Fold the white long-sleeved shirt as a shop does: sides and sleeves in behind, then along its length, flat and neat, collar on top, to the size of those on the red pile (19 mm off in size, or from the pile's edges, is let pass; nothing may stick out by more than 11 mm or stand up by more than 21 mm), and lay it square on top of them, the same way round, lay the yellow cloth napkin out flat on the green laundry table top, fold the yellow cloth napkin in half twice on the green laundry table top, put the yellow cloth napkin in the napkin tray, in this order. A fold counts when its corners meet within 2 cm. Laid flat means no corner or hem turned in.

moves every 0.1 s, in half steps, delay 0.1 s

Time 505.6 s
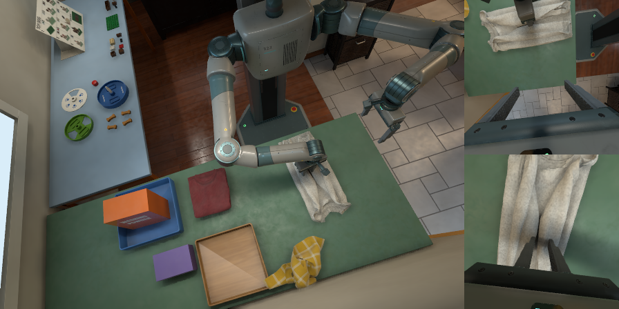C566 R540808346500600499408500460033e456726346 L600749371501600500469500595120e659699430

R496500500500500500493
hold
R494498502500500500496
hold
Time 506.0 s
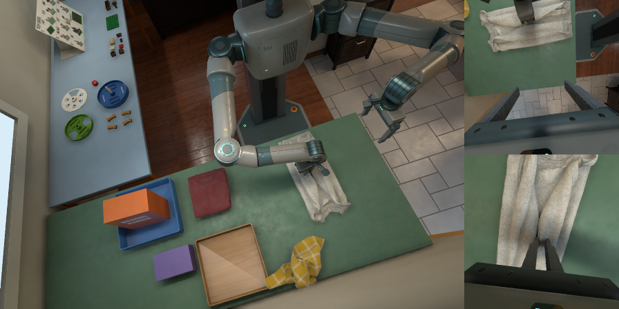C566 R539808346500600499408500460017e456726346 L600749371501600500469500595120e659699429

R496498502500500500496
R496500502
R496500502500500500497
hold
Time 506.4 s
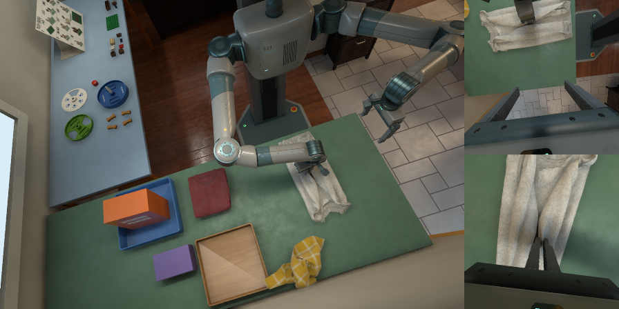C566 R539808346500600499408500460009e455726346 L600749371501600500469500595120e659699429

hold
hold
R498498500502500500500
R498498500502500500490
hold
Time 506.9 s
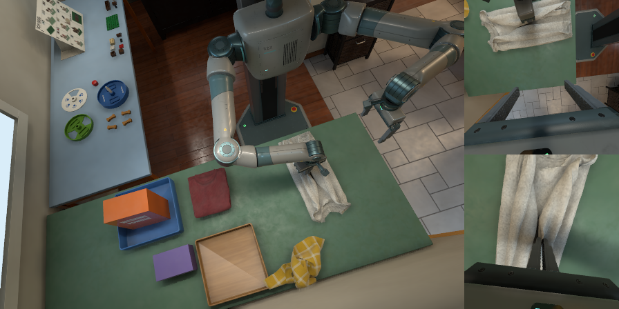C566 R539808346500600500408500460004e455726346 L600749371501600500469500595120e659699429

hold
R500490504
R500482504
R502474504
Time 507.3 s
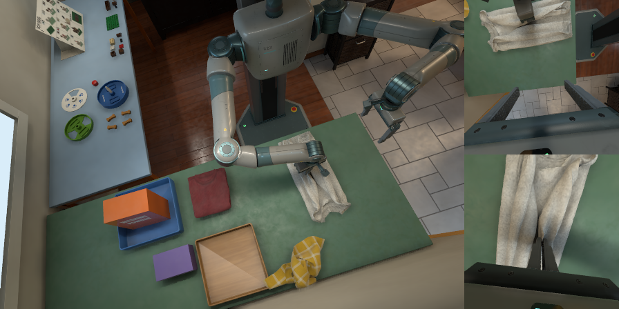C566 R539807346500600500408500460004e455726346 L600749371501600500469500595120e659699429

R502472504
R502472504498500500500
R502474504
R500482504
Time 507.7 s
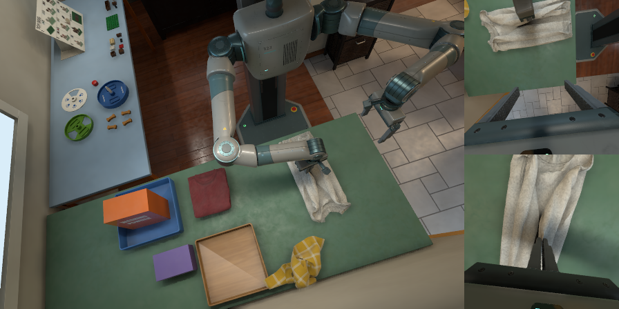C566 R540803347500600500408500460004e455724345 L600749371501600500469500595120e659699429

hold
hold
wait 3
R500492502
R504488502
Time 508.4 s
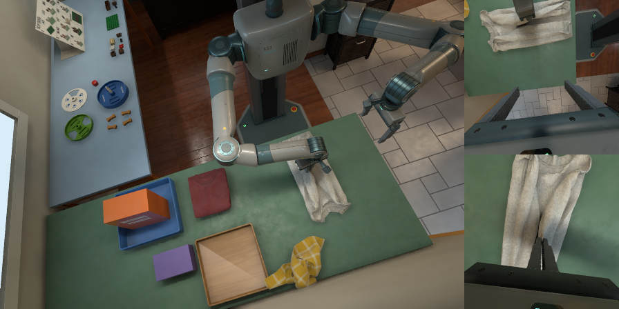C566 R540801347500600500408500460004e456722345 L600749371501600500469500595120e659699429

R508478504e510486498
R510472504
R510466504
R508466504502500500500
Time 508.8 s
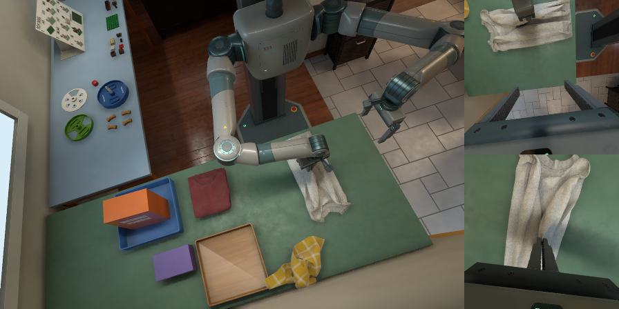C566 R541798347500600500408500460004e457720345 L600749371501600500469500595120e659699429

R506470502
R506478502
hold
hold
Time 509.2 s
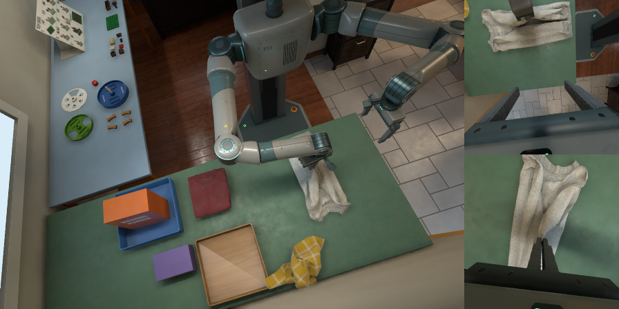C566 R543793348500600500408500460004e458718345 L600749371501600500469500595120e659699429

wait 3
R492500500
R486502497
R476504495
R468506491
